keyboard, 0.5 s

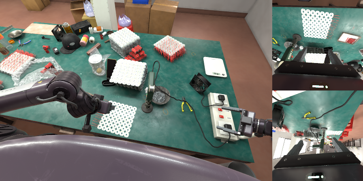R 448 618 218, -70 53 47, -45 19 -87, 102. L -153 542 252, 10 90 41, -97 -1 24, 75. Base. Head 12 58. Camera 1566, 0 85 53, 100 0 0

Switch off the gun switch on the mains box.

R> d17 f3 w16 k16 e11 l1 x40
